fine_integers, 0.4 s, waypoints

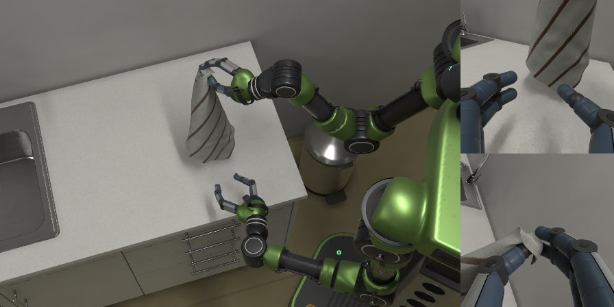R 662 -31 485, 99 -9 -14, 6 -58 82, 0, tips 0 -4 146, 12 6 147, -12 5 147. L 526 106 144, 89 -42 -18, -42 -91 0, 49, tips 0 34 145, 12 -32 147, -12 -32 147. Camera 148 768 1951, 21 -38 -90, -88 -48 -1
66150,-3100,48456,17840,8334,14816,0,0,-372,14609,1151,594,14748,-1152,499,14688,52632,10647,14394,21636,-4798,18109,4888,0,3358,14548,1151,-3246,14668,-1152,-3233,14655

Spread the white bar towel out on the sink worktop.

65997,-2502,48905,12238,13315,12870,0,0,1964,13203,1151,-1310,13788,-1151,-1313,13784,53455,10863,14748,20888,-5834,17548,4943,0,3395,14551,1152,-3290,14671,-1152,-3256,14657
